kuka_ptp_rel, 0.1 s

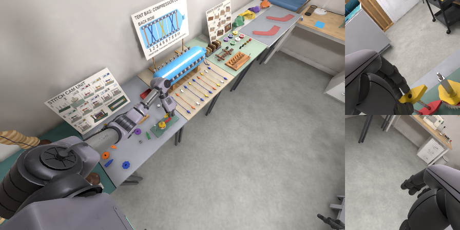R joints -8 58 125 40 -69 32, 455 -425 311, 0 0 -100, 100 0 0, 96, tips 15 -12 123, 26 105 124, 5 106 125, -16 106 122, -40 102 103. L joints 26 23 67 58 -102 -98, 484 366 124, 0 0 -100, 7 100 0, 13, tips 15 -33 124, 22 -62 125, 5 -61 125, -12 -43 56, -28 -40 50. Torso joints 785. Base. Head 45 62. Camera 205 45 899, 33 33 -88, 71 -71 0

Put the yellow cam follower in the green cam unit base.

R: PTP_REL {A1 0.07, A2 -0.07, A3 -0.02, A4 -0.01, A5 -0.06, A6 -0.06}
L: PTP_REL {A1 0.70, A2 -0.22, A3 -1.50, A4 -0.20, A5 -0.27, A6 -0.98}
L: GRIP(0.0)
